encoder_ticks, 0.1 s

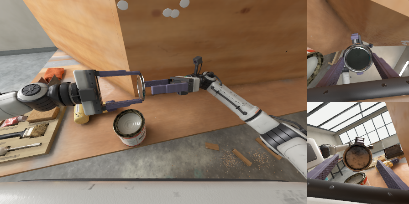R joints 45 34 -50 88 -30 69 -53, 414 16 1114, -31 94 15, 78 34 -53, 118. L joints 69 75 -82 131 156 -16 42, 403 56 1121, 30 -94 -15, 55 4 84, 85. Torso joints 402. Base. Head 0 51. Camera 146 0 1365, 62 0 -78, 0 -100 0
2565,2431,1477,3044,1704,2832,1445,118,2833,2902,1117,3541,3827,1866,2526,85,402,0,0,2048,2048,2634

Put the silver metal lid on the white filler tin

2564,2419,1470,3062,1694,2805,1453,118,2833,2902,1117,3541,3826,1866,2527,75,402,0,0,2048,2048,2633
